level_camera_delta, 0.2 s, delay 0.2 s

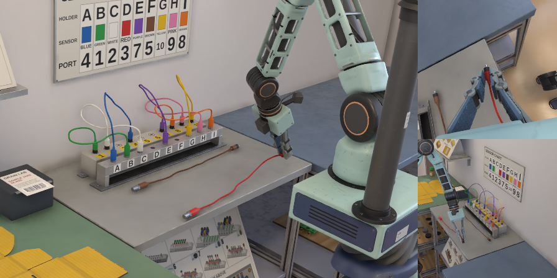R 287 782 1802, 36 83 42, 63 12 -77, 13. Base. Camera 855, 4 39 92, 100 -9 0

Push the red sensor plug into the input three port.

R430416494486529553487 B500500500
